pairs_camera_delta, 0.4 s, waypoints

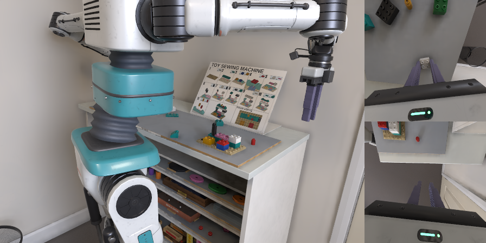R 426 -16 910, -5 95 30, 76 -16 63, 26. L -342 -95 1448, -5 95 30, -44 25 -86, 31. Base. Camera 395, 5 -95 -30

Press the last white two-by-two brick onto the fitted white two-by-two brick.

R: position x=+0 y=+0 z=+0 | L: position x=+3 y=-23 z=-9 grip=-10 | base forward=-1 left=+0 turn_left=+0.0
